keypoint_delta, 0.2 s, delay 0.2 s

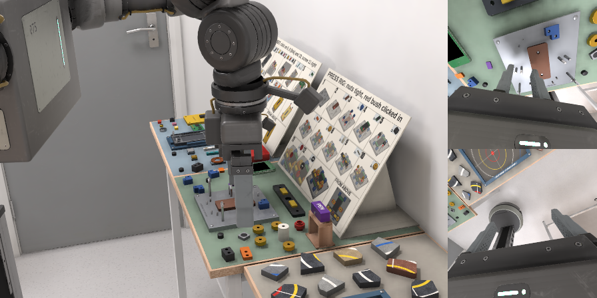R 9 357 693, 0 100 0, -2 0 -100, 110. L -1 630 1324, 1 100 0, -25 0 -97, 34. Base. Camera 699, -2 39 92, 100 5 0

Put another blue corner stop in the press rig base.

R499499500501501500501501500 L458505538483501508515501494 B500500500
